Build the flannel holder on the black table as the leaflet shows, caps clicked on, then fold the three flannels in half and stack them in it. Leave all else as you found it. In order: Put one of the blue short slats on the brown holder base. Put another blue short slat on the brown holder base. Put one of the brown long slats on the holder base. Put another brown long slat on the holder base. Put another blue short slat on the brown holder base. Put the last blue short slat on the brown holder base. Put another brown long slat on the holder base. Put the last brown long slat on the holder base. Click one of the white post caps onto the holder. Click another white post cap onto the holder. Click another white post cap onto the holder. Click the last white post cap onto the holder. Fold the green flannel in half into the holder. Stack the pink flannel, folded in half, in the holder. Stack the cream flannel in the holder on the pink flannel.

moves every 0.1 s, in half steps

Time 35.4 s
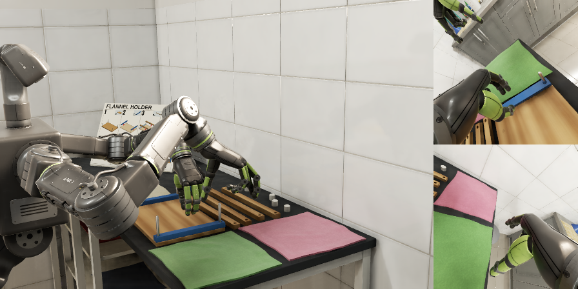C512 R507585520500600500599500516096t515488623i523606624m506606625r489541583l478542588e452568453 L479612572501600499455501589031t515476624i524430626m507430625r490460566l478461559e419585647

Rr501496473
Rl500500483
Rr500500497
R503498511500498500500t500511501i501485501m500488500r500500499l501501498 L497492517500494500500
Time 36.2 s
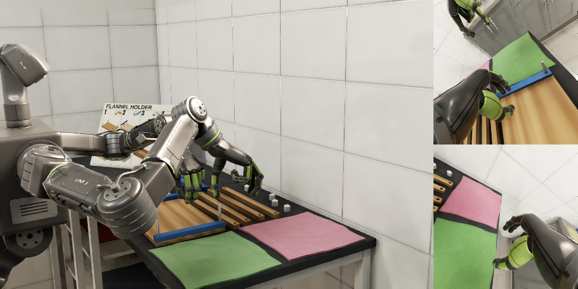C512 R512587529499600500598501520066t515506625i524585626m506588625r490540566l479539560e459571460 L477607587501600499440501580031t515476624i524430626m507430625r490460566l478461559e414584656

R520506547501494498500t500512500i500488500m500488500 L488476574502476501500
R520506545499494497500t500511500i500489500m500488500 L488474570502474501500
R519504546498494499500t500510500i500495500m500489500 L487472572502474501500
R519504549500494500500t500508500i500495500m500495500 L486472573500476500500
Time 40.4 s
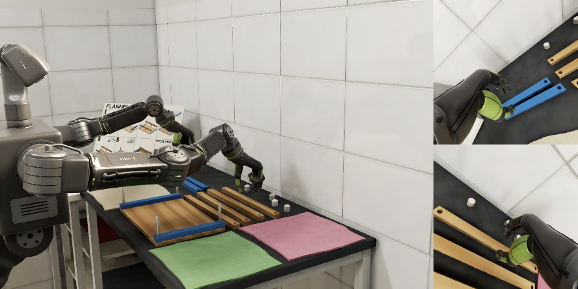C512 R526620640500600500588500548034t515522624i524571625m506571625r490540566l479539559e470578559 L470604699500600500413500452031t515476624i524430626m507430625r490460566l478461559e375578686

R499498497
R496510502
R491526506
R494530506
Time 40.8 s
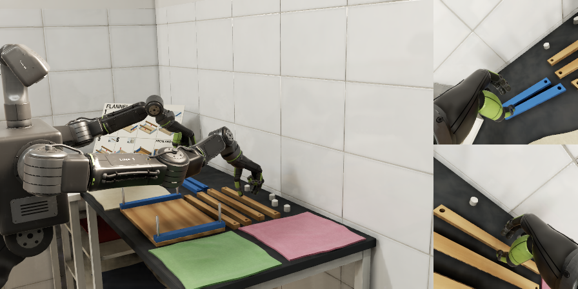C512 R525624641500600500588500548034t515522624i524571625m506571625r490540566l479539559e469579560 L470604699500600500413500452031t515476624i524430626m507430625r490460566l478461559e375578686

R498526499
R499522497
R498522496e497502501
R498516496
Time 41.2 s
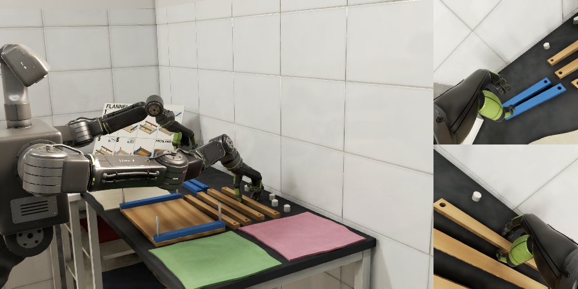C512 R525630641500600500588500548034t515522624i524571625m506571625r490540566l479539559e468581560 L470604699500600500412500452031t515476624i524430626m507430625r490460566l478461559e375578686

hold
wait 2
Rt500505500i500495500m500495500
hold
Rt500505500i500495500m500495500
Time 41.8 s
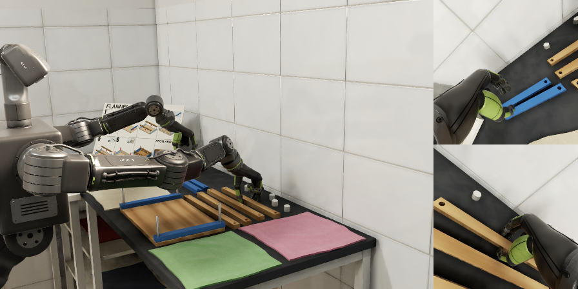C512 R525630641500600500588500548027t515525624i524568625m506567625r490540566l479539559e468581560 L470604699500600500412500452031t515476624i524430626m507430625r490460566l478461559e375578686

Rt500504500i500495500m500495500
Rt500504500i500495500m500495500
Rt500505500i500495500m500495500
Rt500500499m500500499
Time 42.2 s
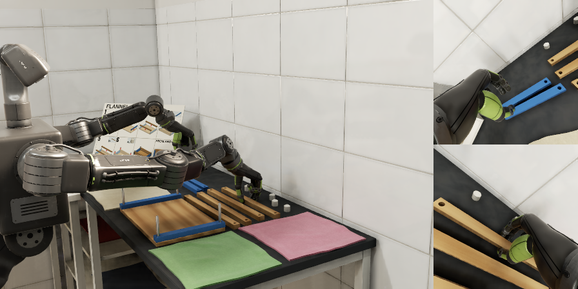C512 R525630641500600500588500548019t515528625i524563626m506563626r490540566l479539559e468581560 L470604699500600500413500452031t515476624i524430626m507430625r490460566l478461559e375578686

R498492496t501509498i499496499m500495498r500500499
R498478496t502519494i498492497m499491496r500500497l500500497
R494462494t503527491i498488496m499488495e508476491
R484450488t502525491i498488496r500500497l501500497
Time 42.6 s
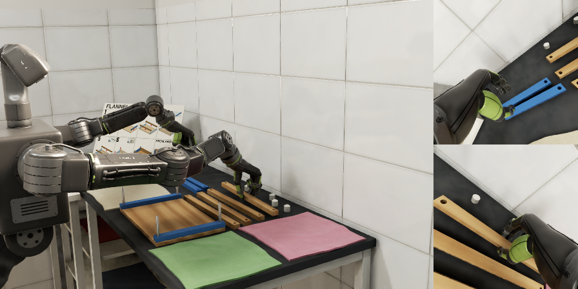C512 R524625641500600500588500548016t516530624i524562626m506562625r490540564l479539557e469578559 L470604699500600500412500452031t515476624i524430626m507430625r490460566l478461559e375578686

R477446484t502525491i498487496m500488495r500500497l501501498
R474444485i498487495r500500497l501501498
R469450481r500500497l500500498
R459460475r500500497l500500498
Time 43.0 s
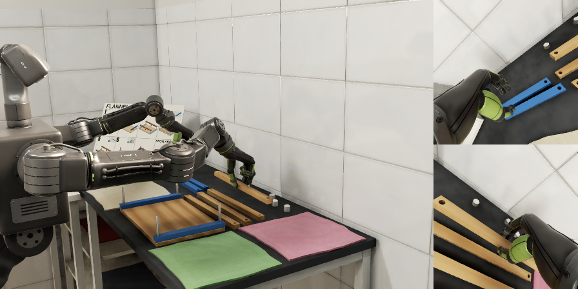C512 R518614637500600500588500548016t515530624i524562625m507562625r490540560l479540554e474574552 L470604699500600500413500452031t515476624i524430626m507430625r490460566l478461559e375578686

R452468471
R451470468500502500500r500501497l500501498
R449470469
R449472469
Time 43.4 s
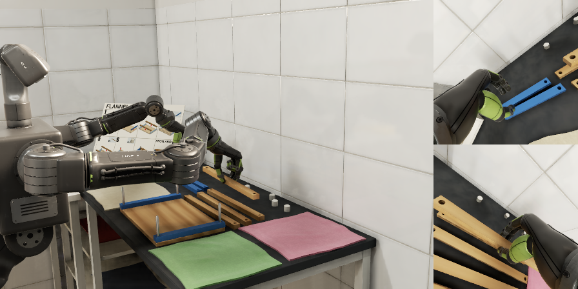C512 R507608631501600500588499547016t515530624i524561625m507562625r490541557l478541552e478572543 L470604699500600500412500452031t515476624i524430626m507430625r490460566l478461559e375578686

R450470470
R450470470499502502500i498488496r499501499l500501499
R449478472
R449490472e504508481
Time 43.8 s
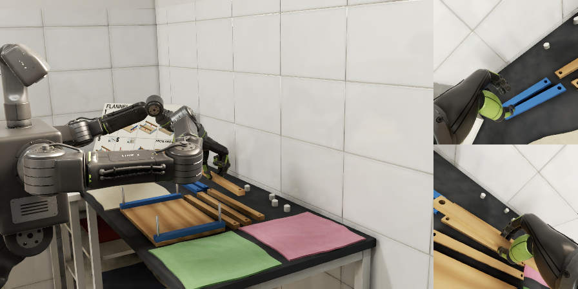C512 R497603625501600500589499546016t515530624i523562625m507562625r490541556l478542551e480570538 L470604699500600500413500452031t515476624i524430626m507430625r490460566l478461559e375578686

R452500471r500502499
R454504472
R454504472
R452504471
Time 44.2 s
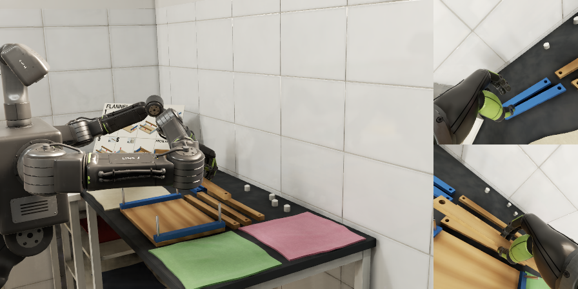C512 R487604619500600500589500546016t515530624i523562625m507562625r490543556l478542551e481572534 L470604699500600500412500452031t515476624i524430626m507430625r490460566l478461559e375578686

R461504476
hold
R496498495
hold
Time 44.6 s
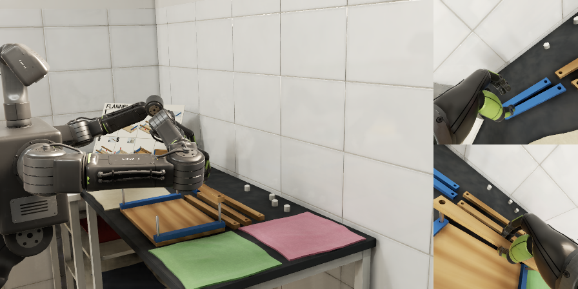C512 R483605617500600500589500546016t515530624i523562625m507562625r490543556l478542551e481573532 L470604699500600500413500452031t515476624i524430626m507430625r490460566l478461559e375578686

hold
R498504499499500497500
R497508501498500496500
R495512501499500495500
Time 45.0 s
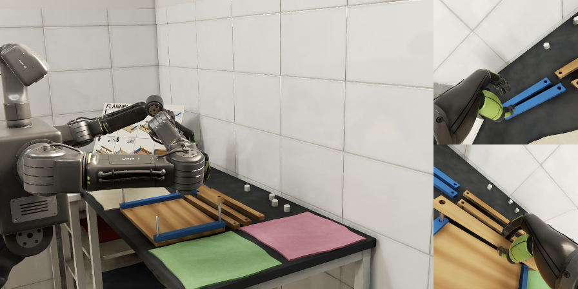C512 R483606617502600499589499546016t515530624i523562625m507562625r490543556l478542551e481573533 L470604699500600500412500452031t515476624i524430626m507430625r490460566l478461559e375578686

R497510501499500495500
R498506499
hold
hold
hold
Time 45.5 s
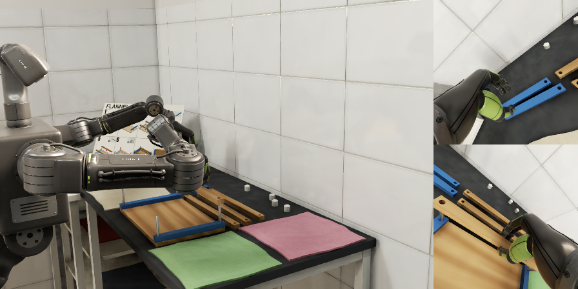C512 R483608617504600498589497546016t515530624i523562625m507562625r490543556l478542551e481574534 L470604699500600500413500452031t515476624i524430626m507430625r490460566l478461559e375578686

R499498497498498499500
R500500496497498501500
R499502497499500502500
R499506497
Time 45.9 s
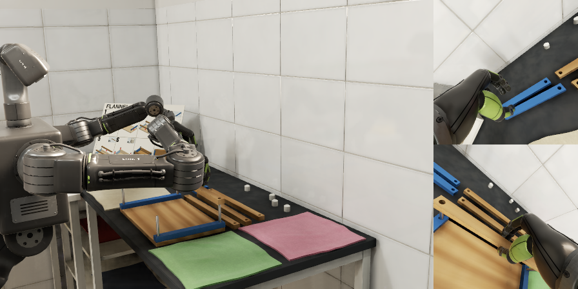C512 R483609617503600497588498547016t515530624i523562625m507562625r490543556l478542551e481574534 L470604699500600500413500452031t515476624i524430626m507430625r490460566l478461559e375578686

R499508497
R499508497
R499508497
R498506496
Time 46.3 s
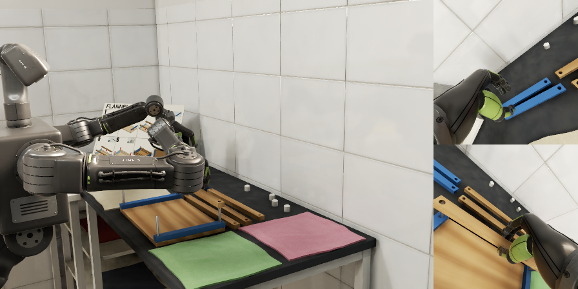C512 R483611617503600497588498547016t515530624i523562625m507562625r490543556l478542551e481575533 L470604699500600500413500452031t515476624i524430626m507430625r490460566l478461559e375578686

hold
hold
hold
R501516498
R501536498
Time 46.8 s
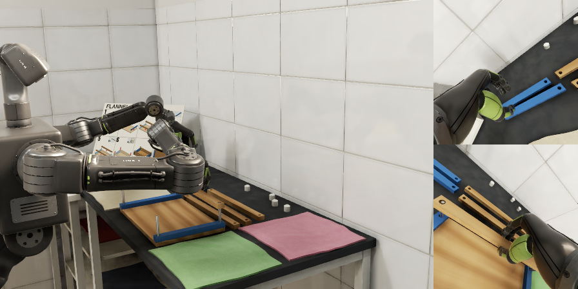C512 R483613617504600497588498547016t515530624i523562625m507562625r490543556l478542551e481576533 L470604699500600500413500452031t515476624i524430626m507430625r490460566l478461559e375578686

R499544497
R498540499
R499530497
R499520497
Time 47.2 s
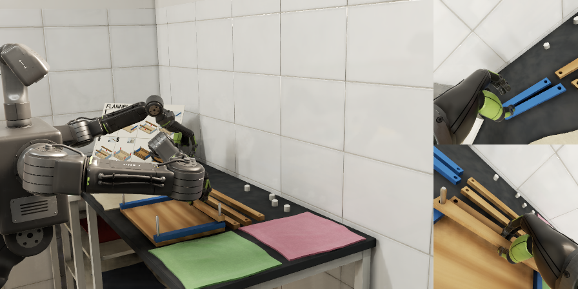C512 R483622617503600497588498547016t515530624i523562625m507562625r490543556l478542551e480580533 L470604699500600500413500452031t515476624i524430626m507430625r490460566l478461559e375578686

R499508497
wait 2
R499504497t501519494i499491497m499491497
R499506497t500507498i500497499m500497499
Rt500499500i500501500m500501500
R499502497t500497500i500503500m500503500
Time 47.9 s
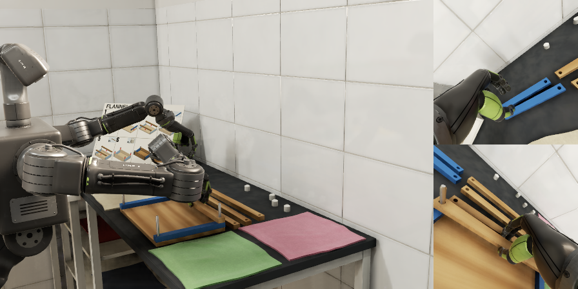C512 R483623617504600498588498547018t515529624i524562625m507562625r490543556l478542551e480581532 L470604699500600500413500452031t515476624i524430626m507430625r490460566l478461559e375578686

R499480497t500496500i500505500m500505500
R499456497t500493500i500508500m500508500r500498504l500498504e501486505
R497464498t500495500i500506500m500506500r500499504l500499503
R497486498t500498500i500503500r500498507l501498506
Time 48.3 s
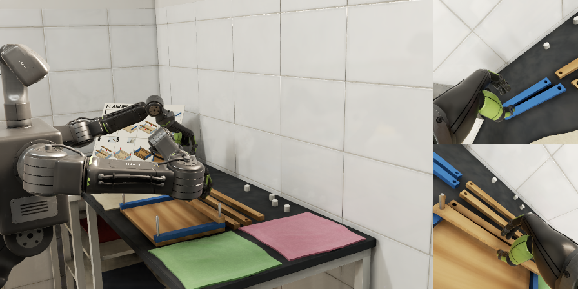C512 R483618617503600497589498547032t515523624i524570625m507570625r490541559l478540553e480579533 L470604699500600500412500452031t515476624i524430626m507430625r490460566l478461559e375578686

Rl501500503
Rr500500504l500500503
R499498497r500500502l500500502
Rr500500502
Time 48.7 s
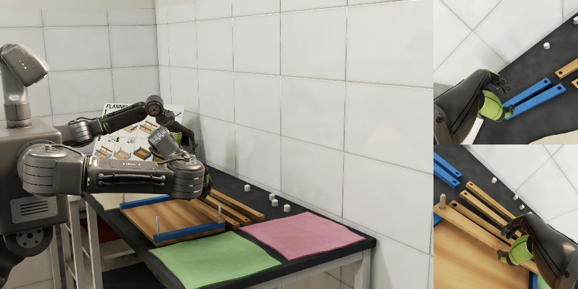C512 R483617617503600497588498547033t515523624i524570625m507571625r490541564l478540557e480579533 L470604699500600500413500452031t515476624i524430626m507430625r490460566l478461559e375578686

R511494504
R531490519503498502500r500500502l500500501
R544486529504498505500
R547486531504498505500
